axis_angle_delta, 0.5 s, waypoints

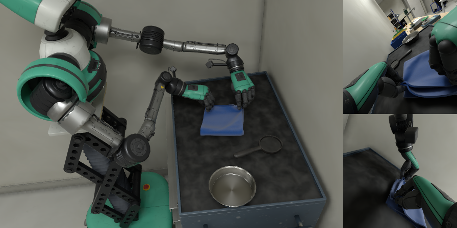R 483 16 44, 34 -6 -94, 93 -13 35, 0, tips 14 40 125, 23 51 126, 4 52 127, -13 47 122, -28 49 109. L 608 -16 48, 3 -26 -96, -14 95 -26, 0, tips 14 -35 125, 21 -52 126, 3 -49 126, -12 -47 122, -27 -49 109. Camera 398 -898 889, -6 72 -69, 99 -4 -13

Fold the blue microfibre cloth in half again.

right position: -0.2 0.4 -0.1; thumb: 0.2 1.7 -0.7; index: -0.3 -1.2 -0.5; middle: 0.1 -0.6 -0.3; ring: 0.0 0.0 0.0; little: 0.0 0.0 0.0
left position: -0.1 0.2 0.0; gripper: 0.0; thumb: 0.2 -1.9 -0.6; index: -0.1 1.0 -0.4; middle: 0.1 0.5 -0.2; ring: 0.0 -0.1 0.0
